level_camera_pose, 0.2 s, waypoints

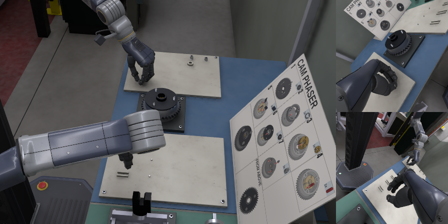R -65 688 561, 1 100 0, -28 0 96, 10, tips 15 35 125, 23 59 125, 6 60 125, -10 40 66, -21 39 60. L -57 785 981, 0 100 0, -88 0 48, 2, tips 15 -37 124, 24 -54 125, 6 -54 125, -10 -40 61, -21 -40 55. Base. Camera 802, 3 69 73, 100 -4 0
R484672390501600500472500596010t500500500i500500500m500500500r500500500l500500500 L486696495500600500412500548002t500500500i500500500m500500500r500500500l500500500 B500500500

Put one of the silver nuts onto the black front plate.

Rt500501500 L486696495500600500412500548000t501493498i499504498m500503498r500500498l500500498
